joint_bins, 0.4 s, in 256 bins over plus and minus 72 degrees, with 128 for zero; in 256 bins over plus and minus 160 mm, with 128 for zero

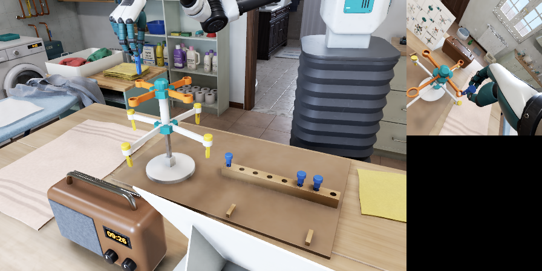R joints 38 65 81 59 -86 -2, 470 -619 361, 1 -2 -100, 99 -14 1, 15, tips 15 30 125, 24 60 126, 6 60 125, -10 43 56, -22 42 51. Torso joints 463. Base. Camera 1229 -238 553, -84 -23 -49, -24 97 -4

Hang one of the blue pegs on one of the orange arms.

125 129 129 129 130 129 1 128 128 128 128 128 128 128 128 128 128 128 128 128 128 128 128 128 128 128
